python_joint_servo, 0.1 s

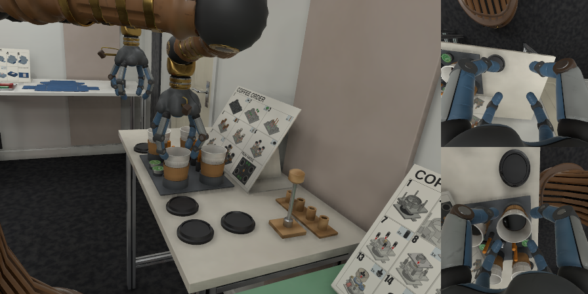R joints 43 89 -103 130 81 -80 -40, 499 -111 127, 0 0 -100, -61 80 0, 97, tips 0 -58 178, 58 0 179, 0 58 179, -58 0 179. L joints 78 90 -91 142 88 -89 25, 440 319 208, 0 -1 -100, -79 62 -1, 92, tips 0 56 179, 56 0 179, 0 -56 179, -56 0 179. Torso joints 403. Base. Camera 222 -972 453, 41 85 -33, 91 -41 9
right.servo_j([0.752, 1.558, -1.797, 2.262, 1.412, -1.400, -0.696])
right.gripper.move(0.097)
right.move_thumb(0.000, -0.058, 0.178)
right.move_index(0.058, 0.000, 0.179)
right.move_middle(0.000, 0.058, 0.179)
right.move_ring(-0.058, 0.000, 0.179)
left.servo_j([1.366, 1.562, -1.592, 2.471, 1.544, -1.556, 0.440])
left.gripper.move(0.092)
left.move_thumb(0.000, 0.056, 0.179)
left.move_index(0.056, 0.000, 0.179)
left.move_middle(0.000, -0.056, 0.179)
left.move_ring(-0.056, 0.000, 0.179)
torso.move(0.403)
base.move(0.000, 0.000, 0.000)

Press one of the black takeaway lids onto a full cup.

right.servo_j([0.809, 1.605, -1.745, 2.298, 1.477, -1.413, -0.728])
right.move_index(0.058, 0.000, 0.178)
right.move_ring(-0.058, 0.000, 0.178)
left.servo_j([1.365, 1.560, -1.597, 2.473, 1.539, -1.554, 0.442])
left.move_index(0.055, 0.000, 0.179)
left.move_middle(0.000, -0.055, 0.179)
torso.move(0.405)
